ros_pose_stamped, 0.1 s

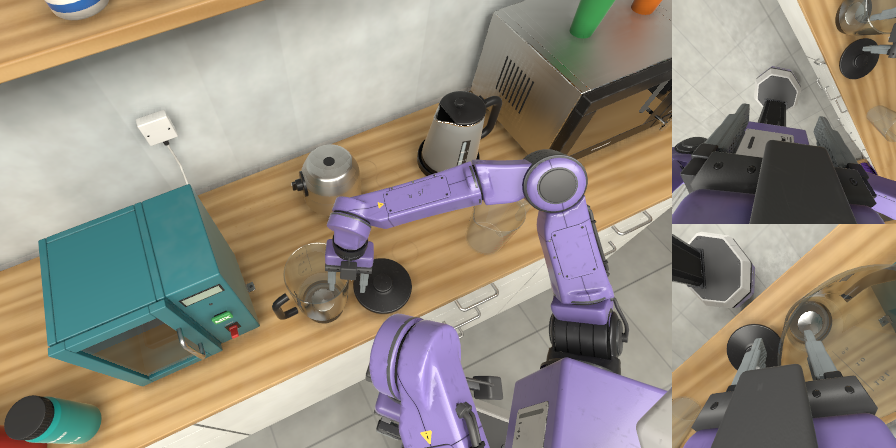R 519 -225 150, -2 24 -97, 96 29 5, 56. L 358 -17 386, 0 0 -100, 0 -100 0, 94. Camera 381 78 1008, 22 -44 -87, -93 -35 -5
right_pose: {position: {x: 0.5186, y: -0.2250, z: 0.1496}, orientation: {x: -0.590, y: -0.798, z: -0.092, w: 0.079}}
right_gripper: {position: 0.0560}
left_pose: {position: {x: 0.3585, y: -0.0168, z: 0.3865}, orientation: {x: 1.000, y: 0.000, z: 0.000, w: 0.000}}
left_gripper: {position: 0.0940}

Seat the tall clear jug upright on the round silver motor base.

right_pose: {position: {x: 0.5187, y: -0.2250, z: 0.1494}, orientation: {x: -0.590, y: -0.798, z: -0.092, w: 0.080}}
right_gripper: {position: 0.0160}
left_pose: {position: {x: 0.3585, y: -0.0167, z: 0.3866}, orientation: {x: 1.000, y: 0.000, z: 0.000, w: 0.000}}
